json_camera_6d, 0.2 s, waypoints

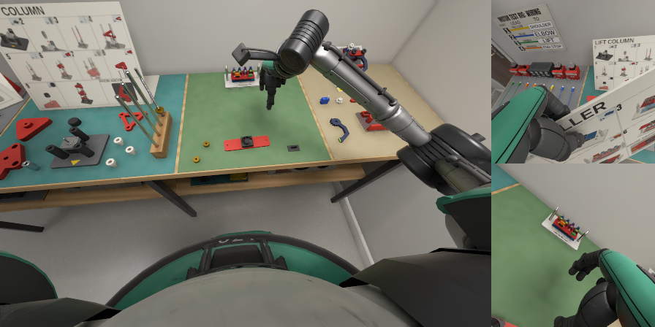R 63 -202 486, -2 45 89, -11 -89 44, 63, tips 15 8 125, 24 86 126, 6 85 125, -10 40 66, -21 39 59. L -653 -156 72, 25 38 89, 68 59 -45, 0, tips 15 -35 124, 20 -48 125, 4 -48 123, -13 -47 123, -28 -49 109. Base. Head -6 56. Camera 1315, 1 -49 -87
{"right": {"position": [0.063, -0.202, 0.486], "rotation": [-0.993, 0.090, -0.071, -0.113, -0.890, 0.441], "gripper": 0.063, "thumb": [0.015, 0.008, 0.125], "index": [0.024, 0.086, 0.126], "middle": [0.006, 0.085, 0.125], "ring": [-0.010, 0.040, 0.066], "little": [-0.021, 0.039, 0.059]}, "left": {"position": [-0.653, -0.156, 0.072], "rotation": [0.692, -0.713, 0.111, 0.676, 0.587, -0.446], "gripper": 0.000, "thumb": [0.015, -0.035, 0.124], "index": [0.020, -0.048, 0.125], "middle": [0.004, -0.048, 0.123], "ring": [-0.013, -0.047, 0.123], "little": [-0.028, -0.049, 0.109]}, "base": [0.000, 0.000, 0.000], "head": [-0.101, 0.971]}

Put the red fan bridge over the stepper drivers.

{"right": {"position": [0.024, -0.152, 0.472], "rotation": [-0.990, 0.116, -0.079, -0.139, -0.875, 0.464], "gripper": 0.057, "thumb": [0.015, 0.009, 0.125], "index": [0.024, 0.086, 0.125], "middle": [0.006, 0.084, 0.125], "ring": [-0.010, 0.040, 0.067], "little": [-0.021, 0.039, 0.060]}, "left": {"position": [-0.653, -0.157, 0.071], "rotation": [0.692, -0.713, 0.110, 0.676, 0.587, -0.445], "gripper": 0.000, "thumb": [0.016, -0.056, 0.116], "index": [0.019, -0.031, 0.117], "middle": [0.005, -0.045, 0.122], "ring": [-0.012, -0.045, 0.122], "little": [-0.027, -0.050, 0.109]}, "base": [0.000, 0.000, 0.000], "head": [-0.101, 0.970]}
